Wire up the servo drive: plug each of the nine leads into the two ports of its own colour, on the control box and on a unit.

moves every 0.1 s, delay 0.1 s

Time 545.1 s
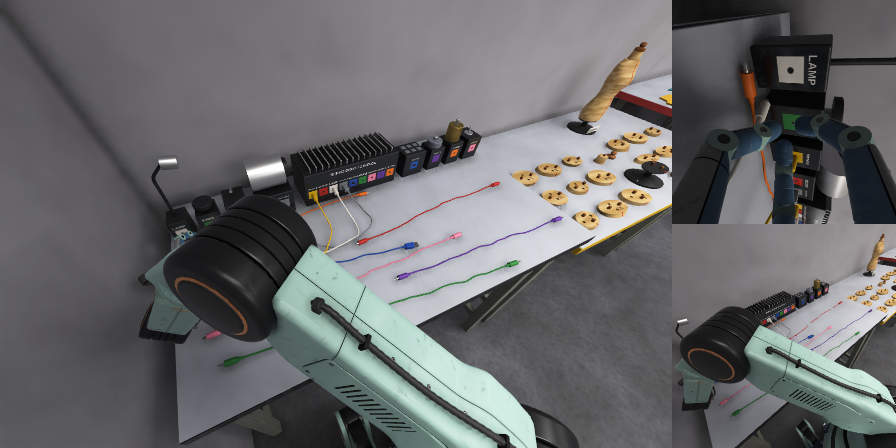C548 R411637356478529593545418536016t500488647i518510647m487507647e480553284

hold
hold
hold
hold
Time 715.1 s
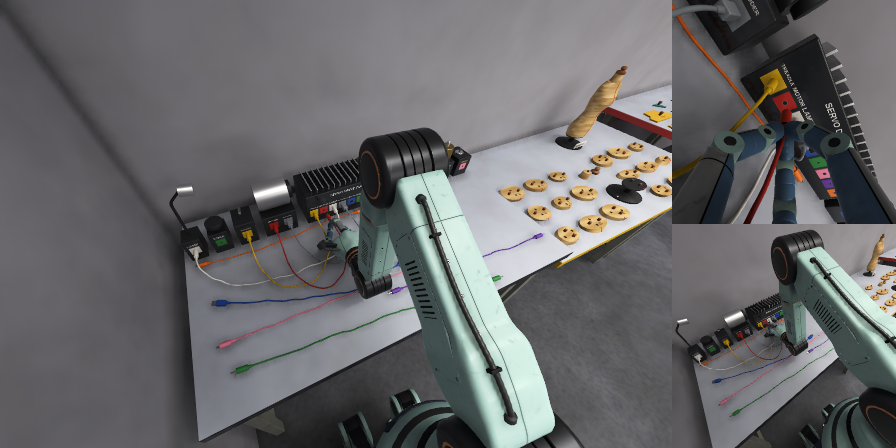C549 R499654388461518590573447542001t500492647i507504648m493505648e524556327

R495504510
R496503507
R498502505
hold
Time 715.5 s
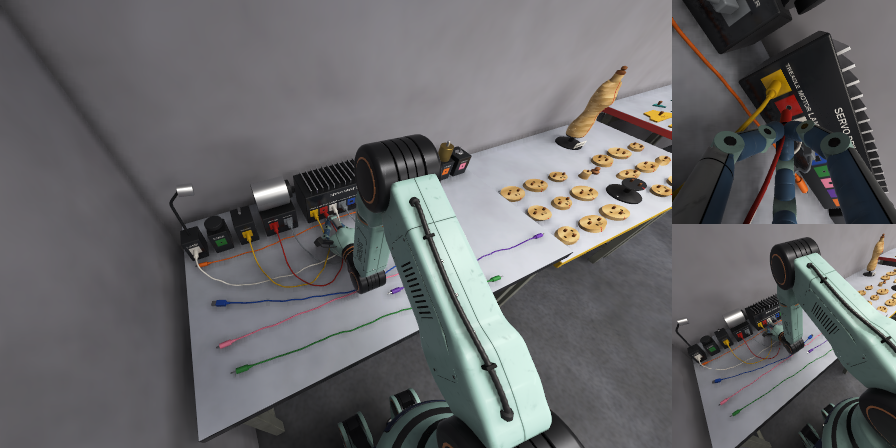C549 R496656393461518590574447542001t500492647i507504648m493505648e523559328

R500499501
hold
hold
R500500501
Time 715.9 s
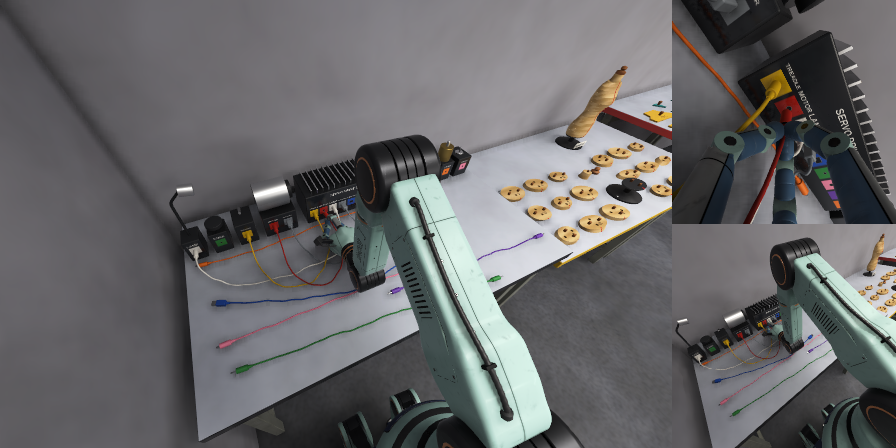C549 R496656393461518590573447542001t500492647i507504648m493505648e523559328

R500500502
R500499502
R499499502
hold
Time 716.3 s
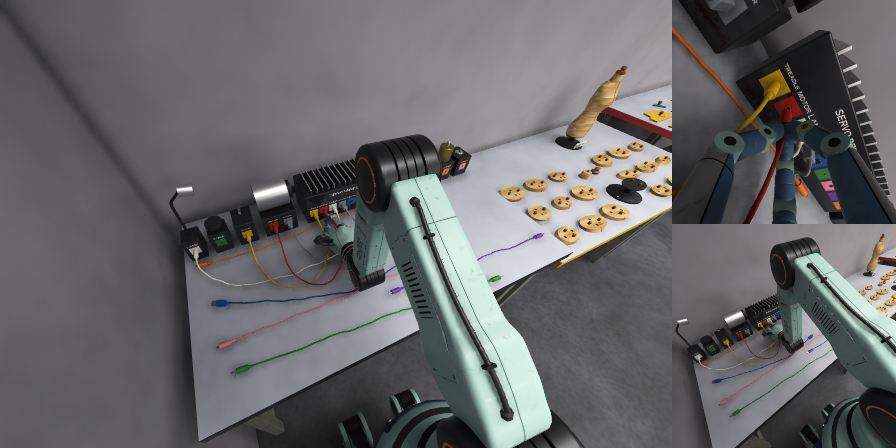C549 R496656394461518590573447542001t500492647i507504648m493505648e523559328

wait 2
R501500501
R501500502
R500500502
R499501502
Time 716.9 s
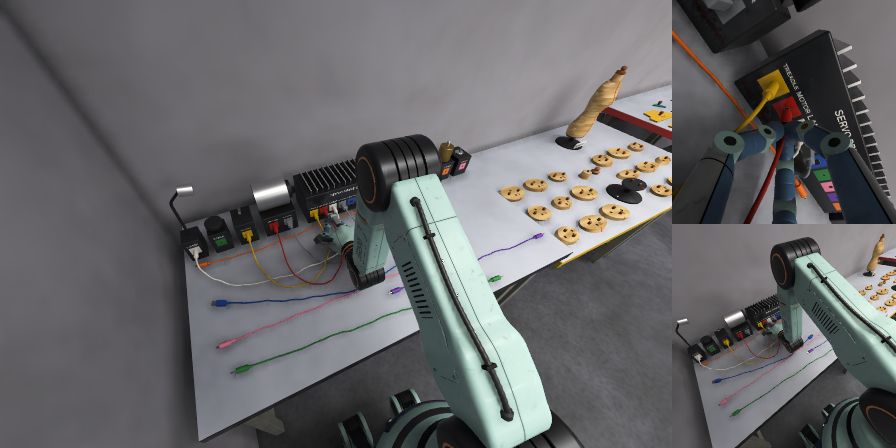C549 R496656395461518590573447542001t500492647i507504648m493505648e523559328

R499501502
R499501502
R499500502
hold
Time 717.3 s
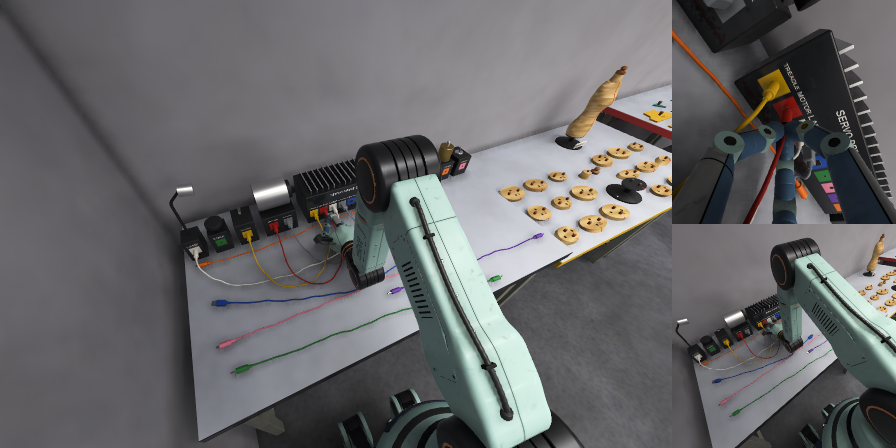C549 R496657395461518590573447542001t500492647i507504648m493505648e523559328

hold
R499500502
R499499503
R499500503
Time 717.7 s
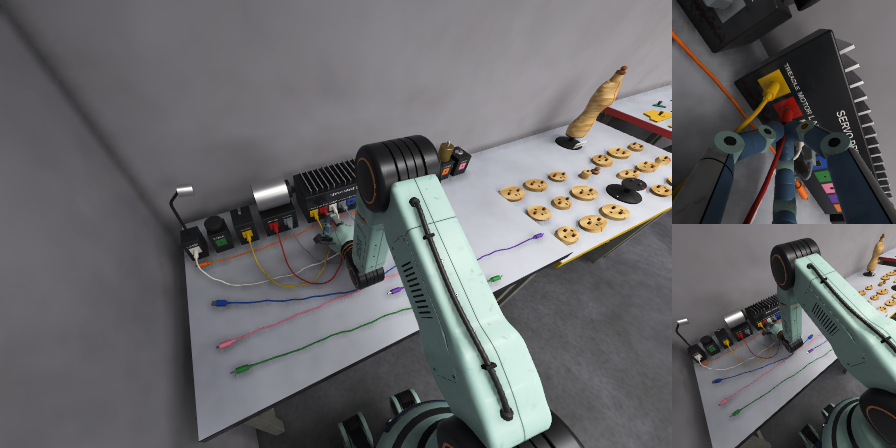C549 R496657395461518590573447542001t500492647i507504648m493505648e523559328

R499500503
R499501503
R498501504
hold
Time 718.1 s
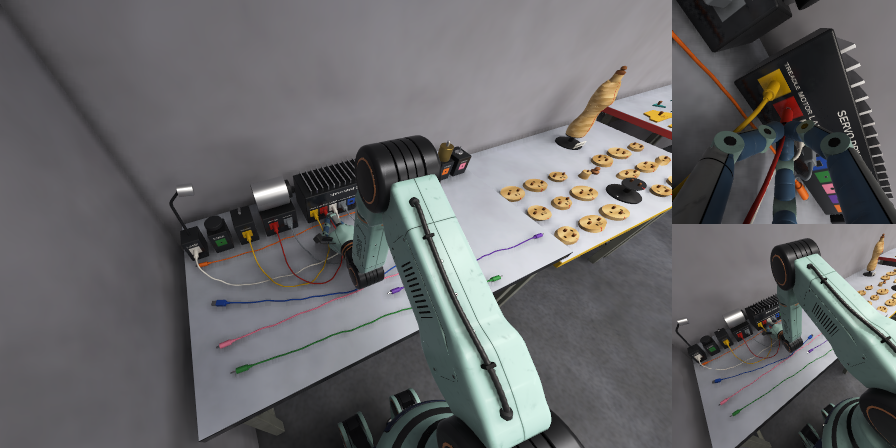C549 R496657396461518590573447542001t500492647i507504648m493505648e523559329

hold
R498499503
hold
R497499504
R497499504
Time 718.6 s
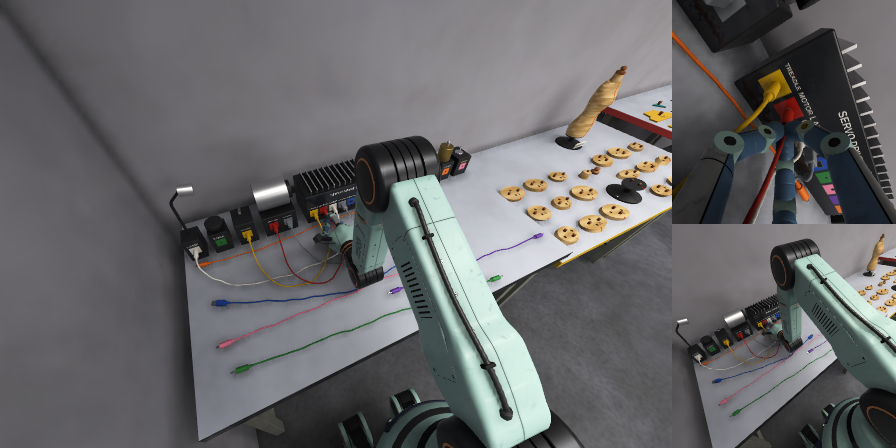C549 R496657396461518590573447542001t500492647i507504648m493505648e523559329

Rt500500499i500500498m501498498
R498500504i500500497m501497497
Rt500501499m502496496
Rt500502499i499499497m503495496
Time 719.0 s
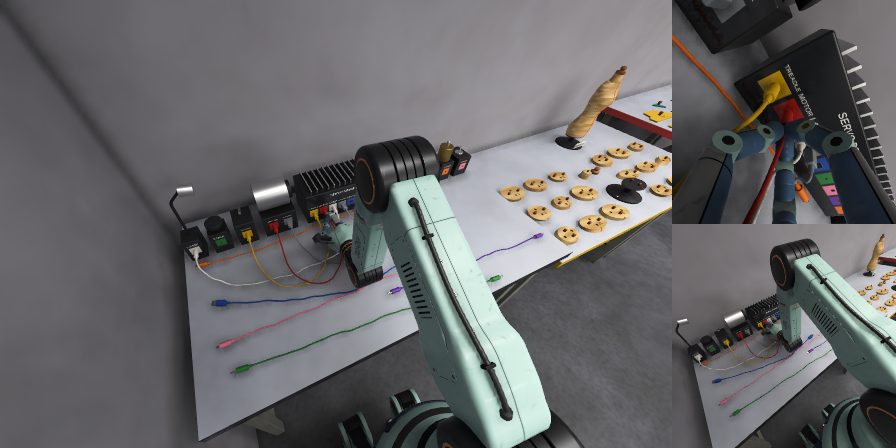C549 R495657396461518590573447542002t500491646i508504647m492505647e523559329

Rt500503500i498499499m504494497
Rt500504500i497499500m505493498
hold
R499499502
R498498503
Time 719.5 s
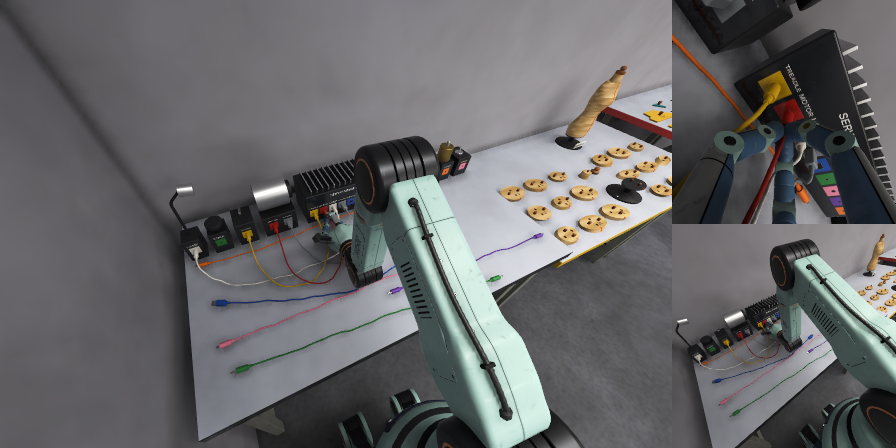C549 R495657396461518590573447542002t500491647i507504646m492505647e523560329

R498498504
hold
R498500505
R498501505
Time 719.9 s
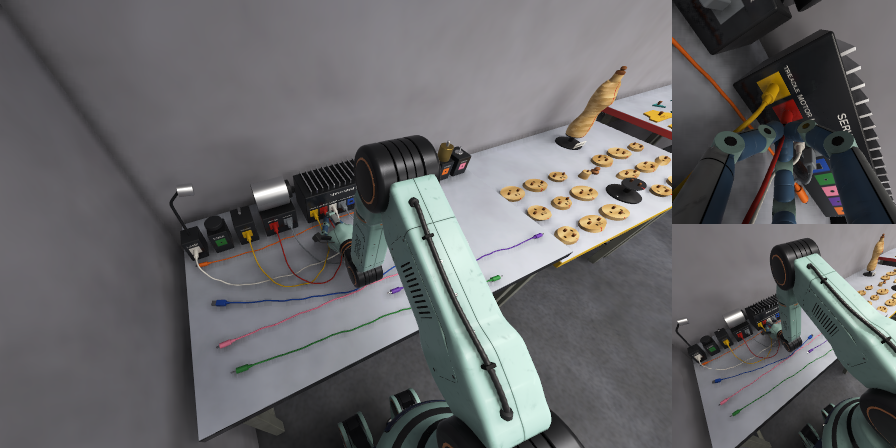C549 R495656396461518590573447542002t500491648i507504646m492505647e523559329

R498501505
hold
R497500505
R496500505
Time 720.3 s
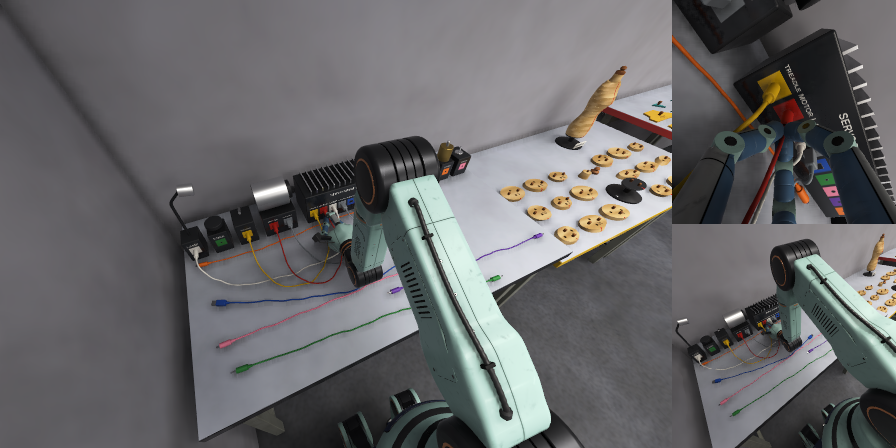C549 R495657397461518590573447542002t500491648i507504646m492505647e522560329

Rt500501499i500500501m502499500
R497499506t500502497m503498499
Rt500503496i499500501m504498498
R499499504t500504496i498499500m505497497
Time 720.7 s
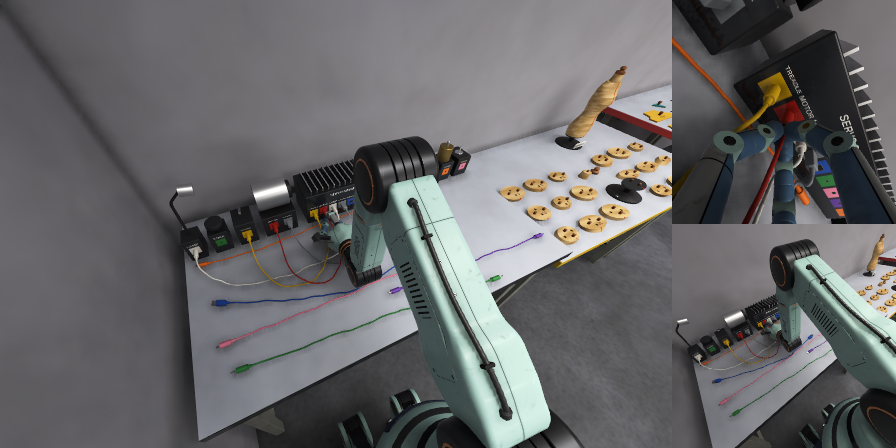C549 R495657397461518590573447542003t500491647i508505647m491505648e522560329

R499499504t500505497i497498499m507496496
R499499504t500506499i496498499m508496496
R499500504
R499501504
